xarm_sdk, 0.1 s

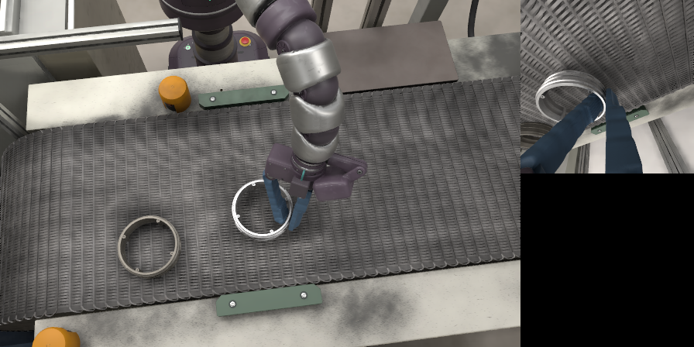R 796 140 37, 34 -16 -93, 45 89 0, 10. Camera 1024 54 983, -34 3 -94, 12 99 -1
arm.set_servo_cartesian([796.1, 139.5, 36.6, 179.7, 22.1, 153.4])
arm.set_gripper_position(72)

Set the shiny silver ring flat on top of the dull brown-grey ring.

arm.set_servo_cartesian([797.4, 134.1, 60.7, 179.9, 22.0, 153.4])
arm.set_gripper_position(0)
